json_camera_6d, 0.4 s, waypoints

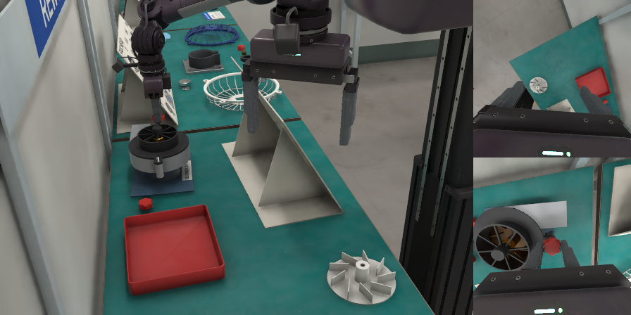R -214 -116 1411, 4 87 50, -11 -49 86, 34. L 79 -38 668, 4 86 50, -94 -14 32, 110. Base. Camera 1514, -4 -86 -50
{"right": {"position": [-0.214, -0.116, 1.411], "rotation": [-0.993, 0.092, -0.077, -0.112, -0.492, 0.864], "gripper": 0.034}, "left": {"position": [0.079, -0.038, 0.668], "rotation": [-0.344, 0.483, -0.805, -0.938, -0.141, 0.316], "gripper": 0.110}, "base": [0.000, 0.000, 0.000]}

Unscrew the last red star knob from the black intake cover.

{"right": {"position": [-0.208, -0.135, 1.403], "rotation": [-0.988, -0.036, 0.151, 0.149, -0.505, 0.850], "gripper": 0.024}, "left": {"position": [0.079, -0.038, 0.668], "rotation": [-0.344, 0.484, -0.805, -0.938, -0.142, 0.316], "gripper": 0.110}, "base": [0.000, 0.000, 0.000]}
